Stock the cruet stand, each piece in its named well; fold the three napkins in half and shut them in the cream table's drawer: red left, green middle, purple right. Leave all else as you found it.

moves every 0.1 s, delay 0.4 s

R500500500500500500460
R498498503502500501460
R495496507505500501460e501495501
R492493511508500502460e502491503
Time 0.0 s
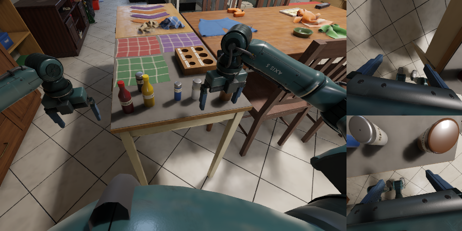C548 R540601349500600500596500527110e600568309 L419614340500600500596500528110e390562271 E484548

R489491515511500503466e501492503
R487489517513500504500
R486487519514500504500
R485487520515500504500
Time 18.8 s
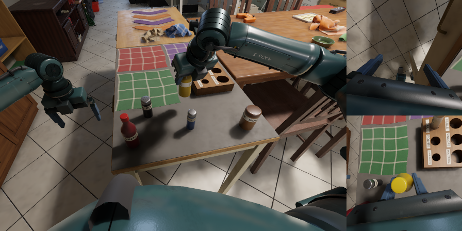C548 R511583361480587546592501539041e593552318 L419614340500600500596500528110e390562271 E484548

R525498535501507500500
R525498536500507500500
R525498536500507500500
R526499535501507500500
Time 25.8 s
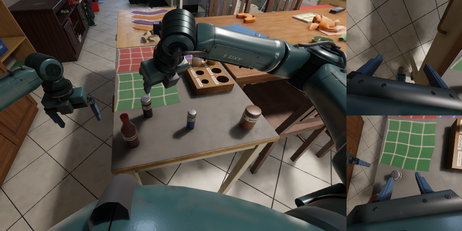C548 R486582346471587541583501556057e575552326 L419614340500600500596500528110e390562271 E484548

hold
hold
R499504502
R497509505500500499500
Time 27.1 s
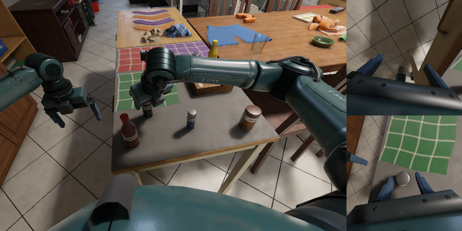C548 R478598348470587540581500559057e569559326 L419614340500600500596500528110e390562271 E484548

R500500500500500500495
hold
R500500500500500500495
hold
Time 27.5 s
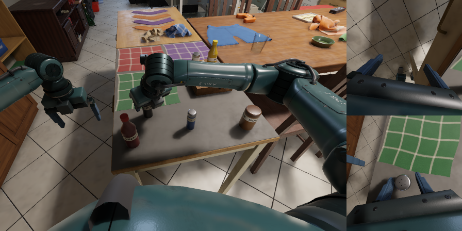C548 R477601349470587540581500559057e568560326 L419614340500600500596500528110e390562271 E484548

R500500500500500500495
hold
R500500500500500500495
hold
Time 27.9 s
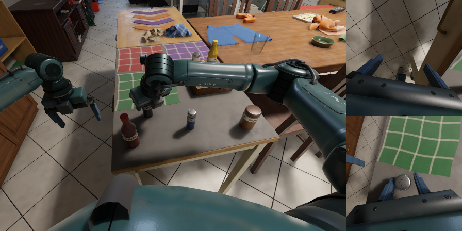C548 R477601349470587540581500559049e568560326 L419614340500600500596500528110e390562271 E484548

R500500500500500500495
hold
R500500500500500500495
hold
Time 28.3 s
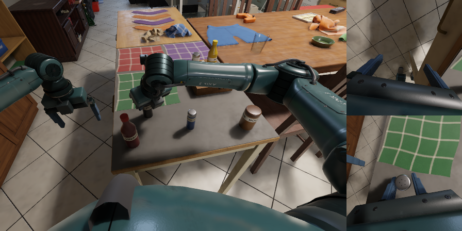C548 R477601349470587540581500559039e568560326 L419614340500600500596500528110e390562271 E484548

R500500500500500500495
hold
hold
hold
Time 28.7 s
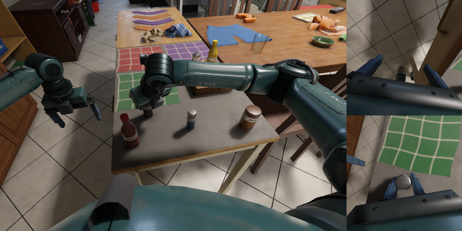C548 R477601349470587540581501559034e568560326 L419614340500600500596500528110e390562271 E484548

R500491500
R500480501
R501471502
R504467504500501500500e499487503
R512472513500503500500
R521481523499505500500
R528490529500507500500
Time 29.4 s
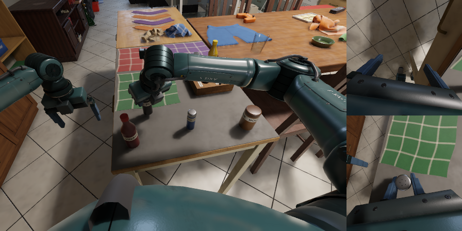C548 R477595349470587540581500559034e568558326 L419614340500600500596500528110e390562271 E484548

R531497531500508500500
R532500532500508500500
R531500531500507499500
R530499531501507499500
